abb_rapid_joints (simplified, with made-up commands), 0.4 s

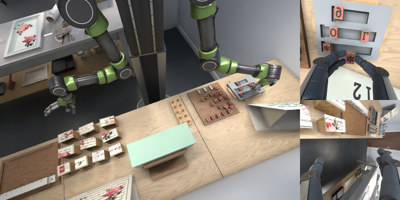R joints 70 -15 125 0 -100 0, 218 -594 1083, 26 -72 -65, 22 -61 76, 126, tips 0 -75 146, 12 74 147, -12 74 147. L joints 69 12 75 -27 -56 -139, 218 711 931, -5 -2 -100, -21 98 -1, 17, tips 0 18 145, 12 -16 147, -12 -17 146. Torso joints 828. Base. Camera 611 -22 1799, -46 -2 -89, 15 98 -10
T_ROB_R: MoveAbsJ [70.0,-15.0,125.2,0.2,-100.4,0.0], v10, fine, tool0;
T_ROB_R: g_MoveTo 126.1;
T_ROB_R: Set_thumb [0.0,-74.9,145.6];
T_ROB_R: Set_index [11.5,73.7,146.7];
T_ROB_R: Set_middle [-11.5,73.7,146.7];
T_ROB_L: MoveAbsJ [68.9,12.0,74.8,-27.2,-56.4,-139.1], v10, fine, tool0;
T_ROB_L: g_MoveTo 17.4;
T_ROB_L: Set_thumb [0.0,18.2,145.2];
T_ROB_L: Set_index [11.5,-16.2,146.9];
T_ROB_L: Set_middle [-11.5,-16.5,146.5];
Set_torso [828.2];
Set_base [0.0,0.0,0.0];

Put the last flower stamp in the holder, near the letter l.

T_ROB_R: Set_index [11.5,73.6,146.8];
T_ROB_R: Set_middle [-11.5,73.6,146.8];
T_ROB_L: MoveAbsJ [72.7,20.8,59.6,-28.0,-48.9,-138.9], v200, fine, tool0;
T_ROB_L: g_MoveTo 3.0;
T_ROB_L: Set_thumb [0.0,10.1,142.6];
T_ROB_L: Set_index [11.5,-9.3,144.8];
T_ROB_L: Set_middle [-11.5,-9.8,144.4];
